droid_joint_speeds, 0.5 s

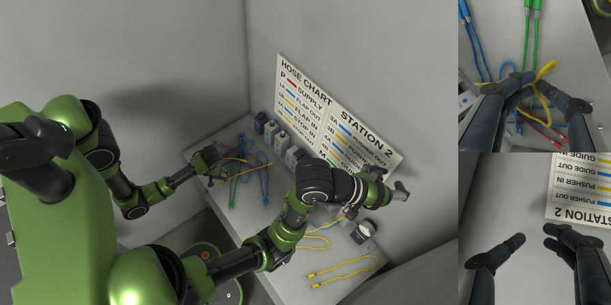R joints 1 42 129 -38 -101 -118, 645 -296 617, 82 0 -57, -15 97 -21, 24, tips 0 -21 145, 12 20 147, -12 20 147. L joints -4 -11 112 -15 -113 -36, 420 209 74, 36 -14 -92, -73 57 -38, 0, tips 0 10 146, 12 -7 148, -12 -6 148. Torso joints 731. Base. Camera 212 -380 1277, 22 48 -85, 83 -54 -10

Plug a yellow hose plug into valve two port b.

[0.00, 0.00, 0.00, 0.00, 0.00, 0.00, 0.81, 0.000, 0.000, 0.000, 0.000, 0.000, 0.000, 0.000, 0.000, 0.000, 0.03, 0.00, -0.05, 0.00, 0.01, -0.03, 1.00, 0.000, 0.000, 0.000, 0.000, 0.000, 0.000, 0.000, 0.000, 0.000, 0.000, 0.000, 0.000, 0.000]
